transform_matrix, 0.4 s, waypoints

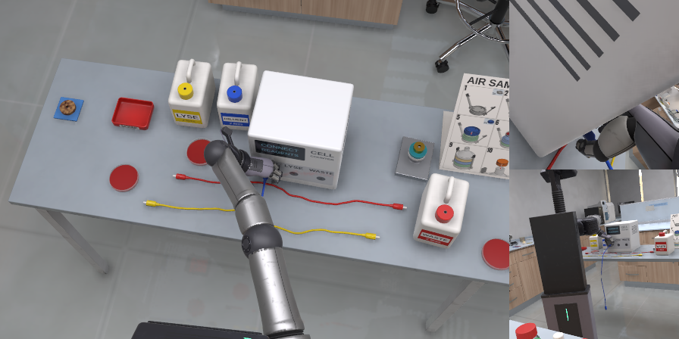R 623 -236 926, 6 -12 -99, -33 -94 9, 31, tips 13 18 104, 18 61 105, 3 61 105, -10 61 102. Base. Camera -104 -121 2538, 42 -5 -91, -23 -97 -6
matrix: 0.941 -0.333 0.063 0.623 -0.324 -0.939 -0.117 -0.236 0.098 0.090 -0.991 0.926; gripper: 0.031; thumb: 0.013 0.018 0.104; index: 0.018 0.061 0.105; middle: 0.003 0.061 0.105; ring: -0.010 0.061 0.102
base: 0.000 0.000 0.000

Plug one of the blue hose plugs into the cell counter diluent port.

matrix: 0.941 -0.333 0.063 0.592 -0.324 -0.939 -0.117 -0.219 0.099 0.090 -0.991 0.949; thumb: 0.013 0.017 0.104; ring: -0.010 0.060 0.102
